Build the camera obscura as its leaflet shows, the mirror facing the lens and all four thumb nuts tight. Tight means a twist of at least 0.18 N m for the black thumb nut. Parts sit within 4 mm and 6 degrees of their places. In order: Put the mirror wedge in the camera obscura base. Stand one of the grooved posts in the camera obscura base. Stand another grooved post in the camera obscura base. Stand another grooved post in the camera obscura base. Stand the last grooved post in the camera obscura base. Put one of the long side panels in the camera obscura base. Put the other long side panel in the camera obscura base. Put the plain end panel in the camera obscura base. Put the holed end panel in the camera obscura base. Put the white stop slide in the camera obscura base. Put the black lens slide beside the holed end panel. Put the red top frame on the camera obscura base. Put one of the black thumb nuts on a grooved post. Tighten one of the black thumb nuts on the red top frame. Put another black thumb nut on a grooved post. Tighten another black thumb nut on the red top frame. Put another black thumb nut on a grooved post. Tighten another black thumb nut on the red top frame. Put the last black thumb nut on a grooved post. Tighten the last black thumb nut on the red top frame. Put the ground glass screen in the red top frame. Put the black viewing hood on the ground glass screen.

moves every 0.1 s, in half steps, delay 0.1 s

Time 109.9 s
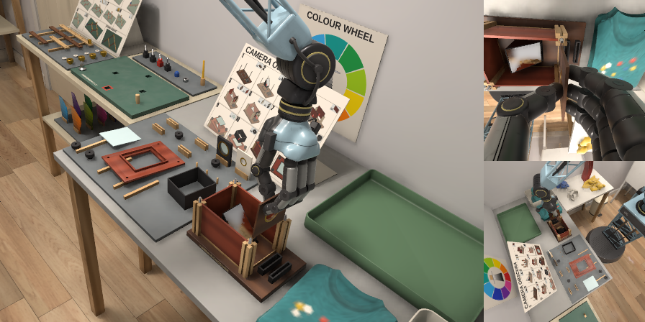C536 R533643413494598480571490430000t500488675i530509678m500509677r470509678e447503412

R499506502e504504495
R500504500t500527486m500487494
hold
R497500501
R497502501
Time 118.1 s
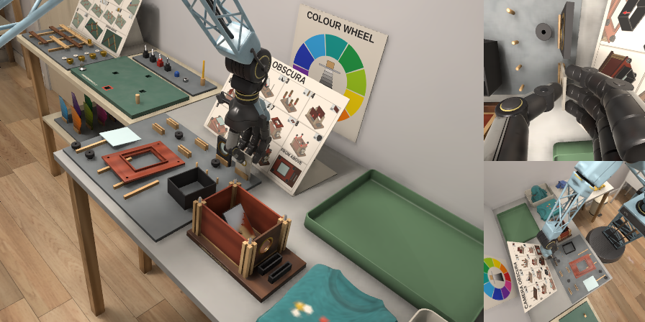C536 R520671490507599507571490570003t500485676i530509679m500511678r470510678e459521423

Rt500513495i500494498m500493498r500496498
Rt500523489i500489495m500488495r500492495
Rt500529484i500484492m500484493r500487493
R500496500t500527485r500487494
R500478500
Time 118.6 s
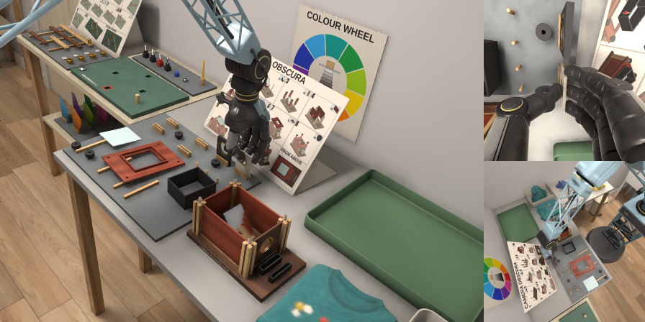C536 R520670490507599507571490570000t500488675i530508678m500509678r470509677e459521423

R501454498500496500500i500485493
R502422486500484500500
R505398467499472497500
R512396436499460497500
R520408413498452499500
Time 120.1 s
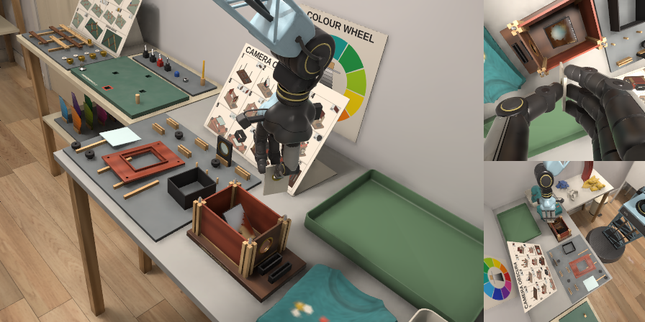C536 R536636422500599513461488591000t500488675i530508678m500509678r470509677e455507357

R525566391503450499500e530560409
R519588415503454499500e539570423
R513596438501462498500e540570447
R506582470501478498500
R502556490
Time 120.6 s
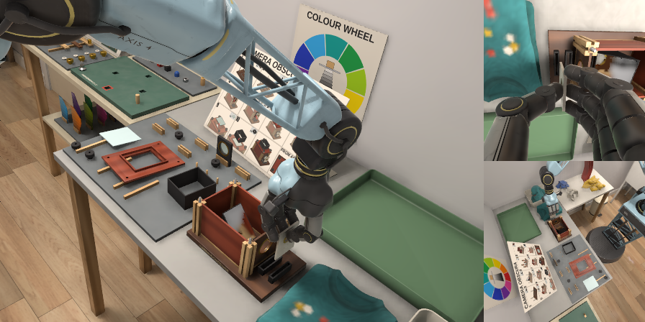C536 R541658401496599515430486570000t500488675i530508678m500509678r470509677e464523339

R501526498
R500506500498500499500
hold
hold
R500500500
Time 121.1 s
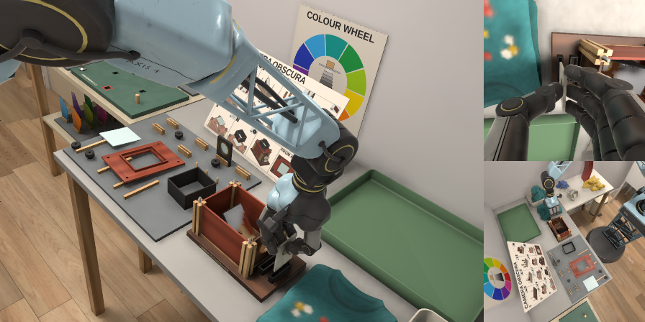C536 R541661401496599514430487570000t500488675i530508678m500509678r470509677e465525340

R500506500t500526487m500484493
R499510502
R499512502499502502500
R500512500
R500510500
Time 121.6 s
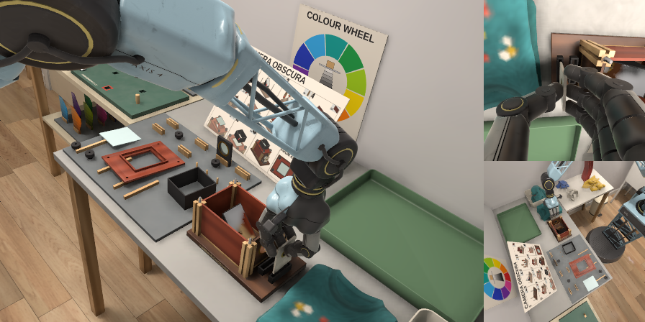C536 R541663401495599514431487571000t500488675i530508678m500509678r470509677e466526340

R500508500
R498504499
R498504499
hold
R499502502
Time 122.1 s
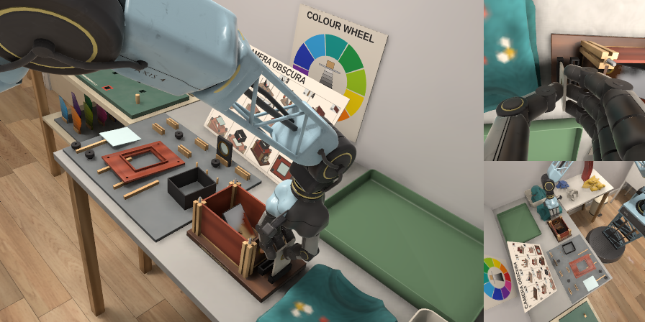C536 R541665401495599514431487571000t500488675i530508678m500509678r470509677e467527340

hold
R498502499
R497502497
R497500497t500525486m500483492
R498500499499500502500
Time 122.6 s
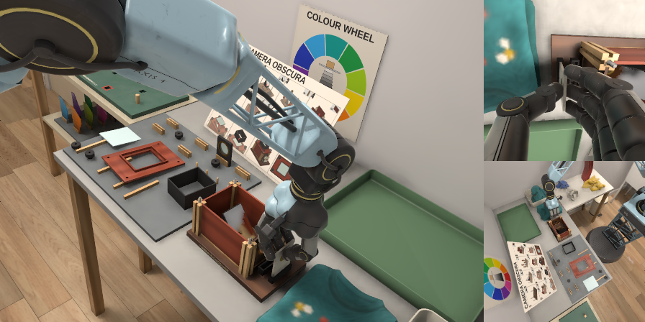C536 R540665401495599514431487571000t500488675i530508678m500509678r470509677e467527340

R501504503496500505500
R505506504492500508500
R504508506492500508500
R504508506496500505500
R501510503
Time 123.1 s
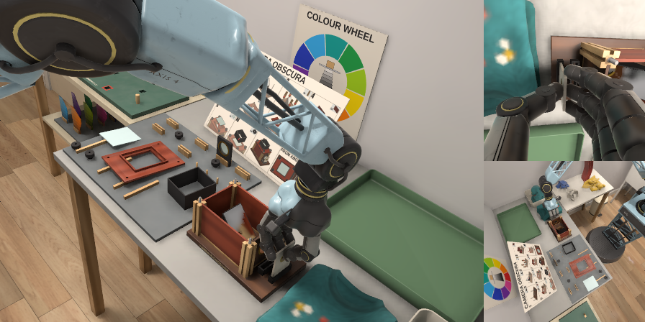C536 R541667402490599510431486571000t500488675i530508678m500509678r470509677e470530344

R499512502
R500512500
R500508500
hold
R500500500
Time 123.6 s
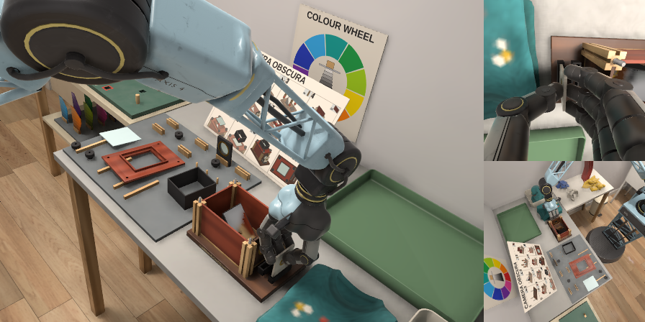C536 R541669402490599510431486571000t500488675i530508678m500509678r470509677e471531344

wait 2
R500500500t500514493i500491496m500490495r500493497
R500502500t500501500i500499500m500499500r500499500
R500504500t500499500i500501500m500501500r500501500
hold
Rt500500499i500501500m500501500r500501500
R500498500t500499500i500501500r500501500
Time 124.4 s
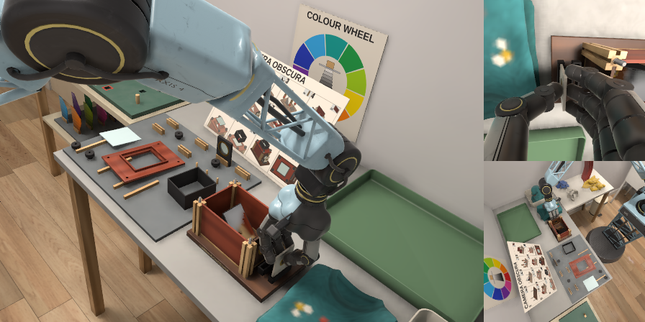C536 R541670402490599510431486571002t500486676i530510678m500511678r470511678e471531345

R499478502t500496500i500504500m500504500r500505500
R499456502t500493500i500509499m500508500r500507500
R498446499t500493500i500508500m500507500
R498450499t500497500i500505500m500504500r500503500
R500470500
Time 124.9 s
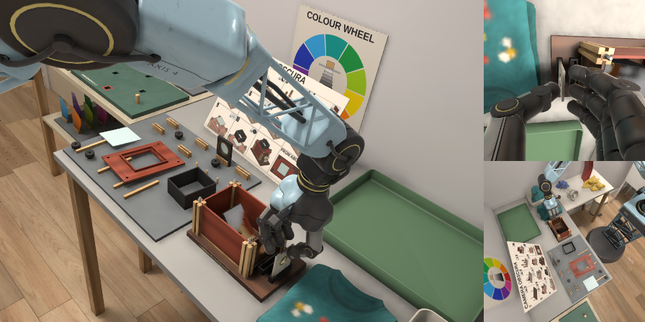C536 R541661402491599510431487571015t500480675i530518678m500518678r470518678e467525344

hold
R500500500
hold
Ri500501500r500501501
Rt500490504i500515504m500510503r500516505
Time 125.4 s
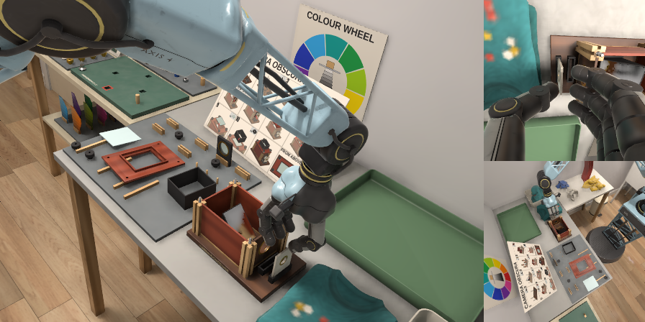C536 R541658402490599510431486571015t500480675i530518678m500518678r470518678e467525344

Rt500469508i500548506m500534507r500550506
Rt500447505i500580494m500552504r500580494
Rt500441498i500586478m500560497r500578483
Rt500455494i500559475m500543493r500552480
Rt500475494i500529482r500525485
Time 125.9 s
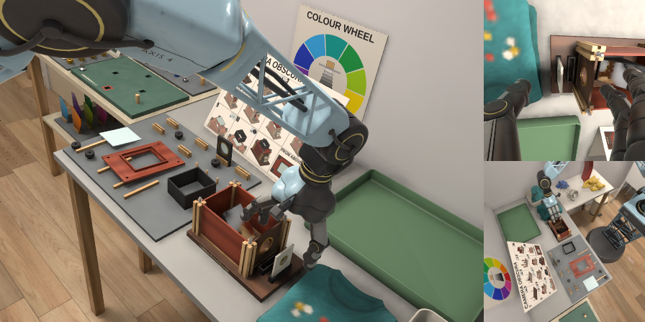C536 R541658402490599510431486571126t500427682i530605672m500576683r470601674e467525344

Rt500485495i500512490r500513491
Rr500512490
R499496502500502500500t500497498m500499500
R495482511497512501500t500504499m500495500
R490466524497526501500t500508500m500492500
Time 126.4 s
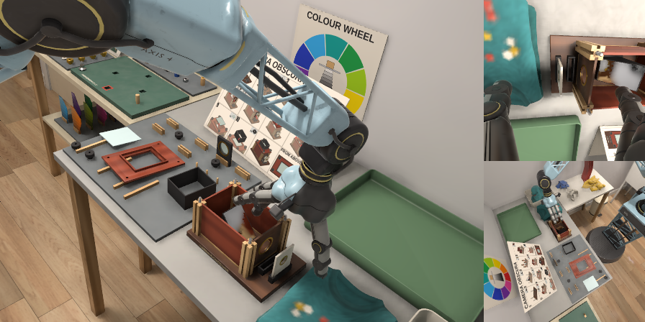C536 R541657403490599509434487574152t500410676i530624657m500588678r470624657e466524346

R481462550497544501500t500509500m500490500
R475470570497558503500t500510500m500490500
R473478580494564504500t500509500m500489500e487464566
R471486579496564505500t500508499m500489499
R475492574496564505500t500506499m500490499
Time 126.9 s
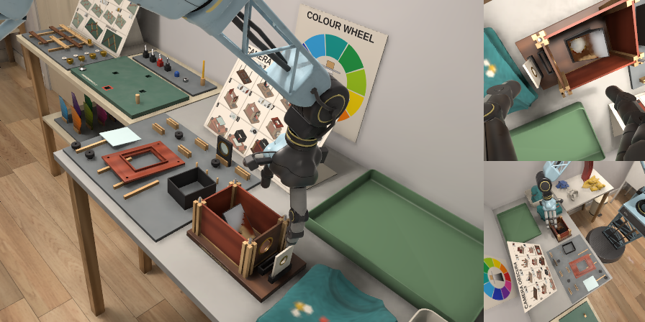C536 R535650418493599510475489596127t500423676i530624657m500573679r470625657e462515357

R478496573498564506500t500506500m500490500
R478498573498566506500t500507500m500490500
R476498568499566506500t500508500m500489500
R477496569499564506500t500509500m500488500
R476498566499564506500t500509500m500489500
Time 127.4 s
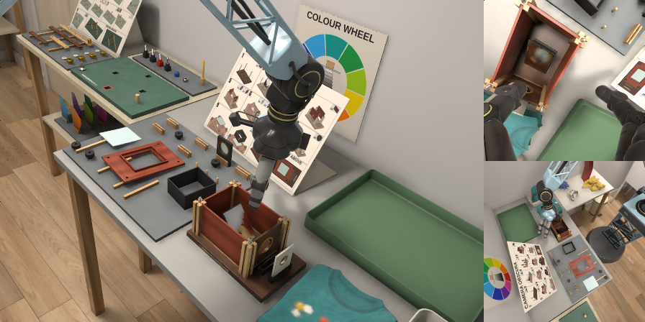C536 R528649439494599512542492590099t500433676i530624657m500555678r470625657e459508379

R476502566502564505500t500509500m500495500
R477502564502564505500t500509500m500496500
R478504562502564505500t500509500
R480504563502564505500t500509500
R479506565505564504500t500501500m500494500r500499501
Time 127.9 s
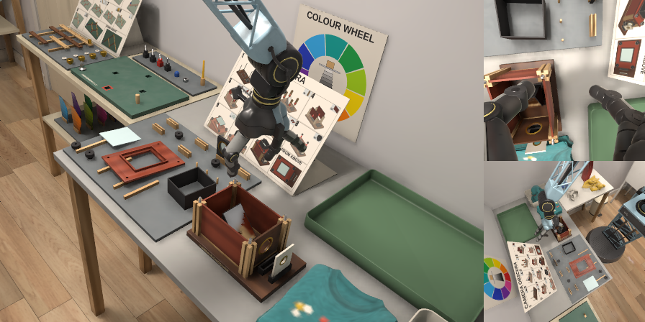C536 R522650457497599516587495549080t500445676i530624657m500548678r470625657e454505395

R476506566505564504500t500510499i500495504m500480497r500494505
R475508568505564504500t500501500i500501500m500501500r500500501
R477508569506564502500t500503499m500502500e474492561
R475508570506564501500m500511501e469494563
R472508571506564501500t500501500e463494571
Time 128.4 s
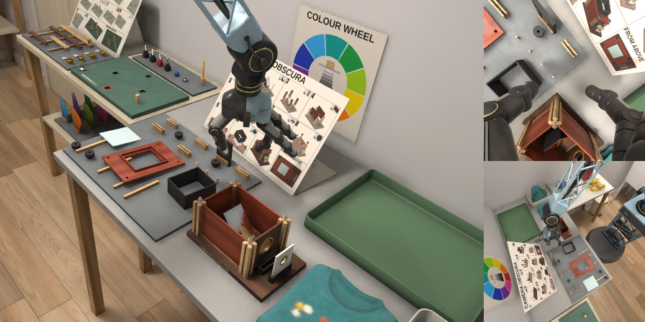C536 R516652476505598520599497489071t500450676i530625657m500544678r470624658e447503411

R472510571504560500500r500501499e460498574
R476510568504556500500e459500576
R476514566504552500500e462506573
R477518570505550498500e469512567
R477524569503546497500e473518563
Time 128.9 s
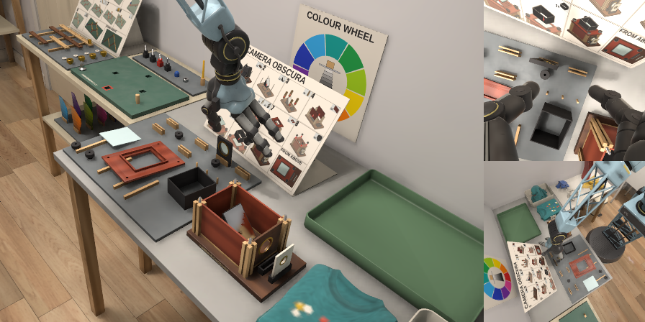C536 R509656495515597520580500440074t500451676i530625657m500547678r470625657e437504431

R481528555503530499500
R485528539501512498500
R492518518501504498500
hold
hold
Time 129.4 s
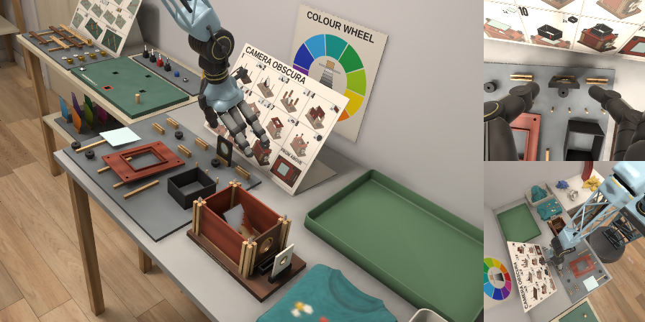C536 R506661504518597518570500429074t500451676i530625657m500547678r470625657e434508440

hold
R500512500
R498526499
R499538497
R499544497
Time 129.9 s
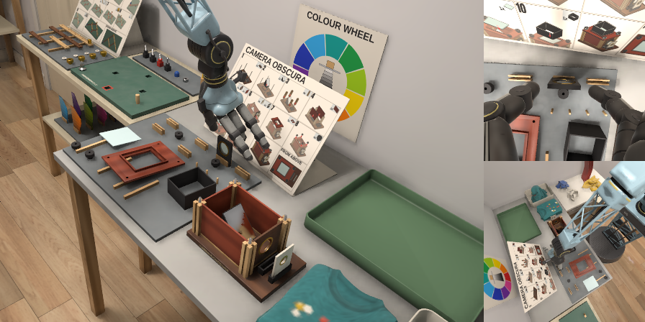C536 R506665503518597518570500429074t500451676i530625657m500547678r470625657e435510441

R501538498
R500526500
R500512500
hold
hold
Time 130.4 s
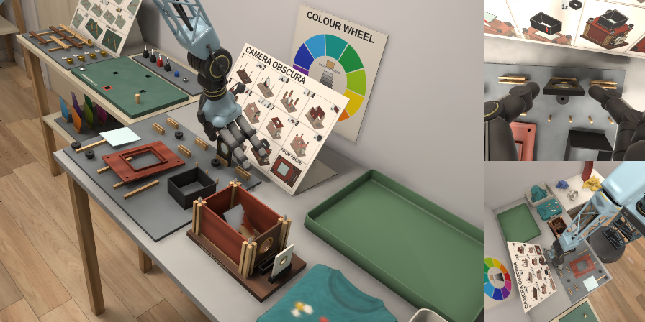C536 R506672503519597518570500429074t500451676i530625657m500547678r470625657e439514443

Rt500502500m500498500
Rt500505500m500495500
Rt500509500m500491500
Rt500511500m500489500
Rt500512500m500489500
Rt500503500i500499501m500496500r500500501
Rt500511497i500495504m500482495r500496504
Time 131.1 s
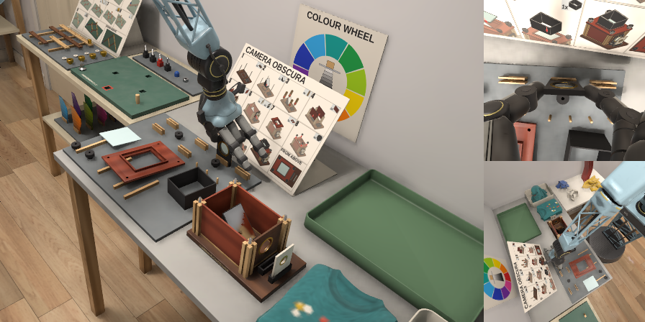C536 R506672503519597518570500429053t500460676i530625657m500537678r470625657e439514443

Rt500522493i500493506m500466488r500493506
Rt500529490i500493506m500457482r500493506
Ri500492506r500492506
Rt500529490i500492506m500456482r500492506
Ri500492506r500492506
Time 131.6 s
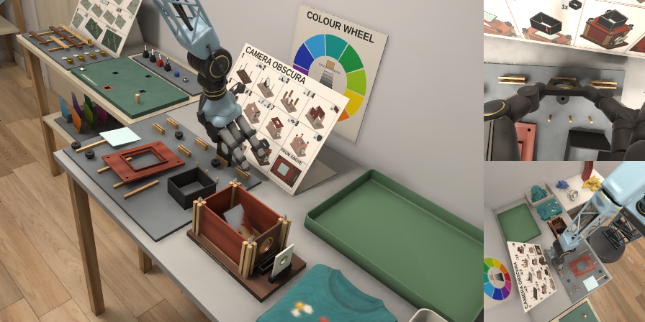C536 R506672503519597518570500429049t500463675i530617663m500535677r470617663e439514443

Rt500529491i500492505r500492505
R500496500i500492505r500492505
R498476499i500492505r500492505
R498450499i500492504r500492505
R498414499
